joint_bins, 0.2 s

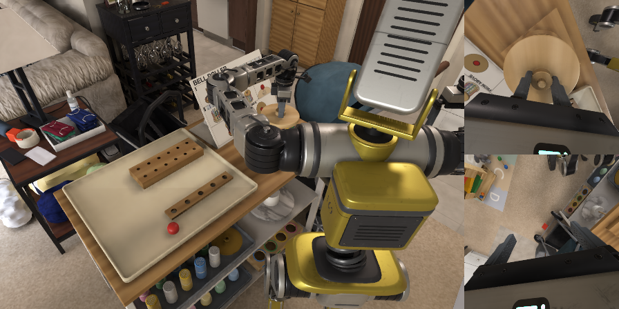R joints 46 85 -20 126 -77 113 -139, 298 -358 294, 0 0 -100, 0 100 0, 110. L joints 88 27 -88 78 -92 91 -41, 519 124 184, 0 0 -100, -100 4 0, 38. Torso joints 392. Base. Camera -483 281 858, 74 2 -67, 3 -100 0

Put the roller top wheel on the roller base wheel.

128 128 128 128 128 128 128 255 128 128 128 128 128 128 128 0 128 128 128 128
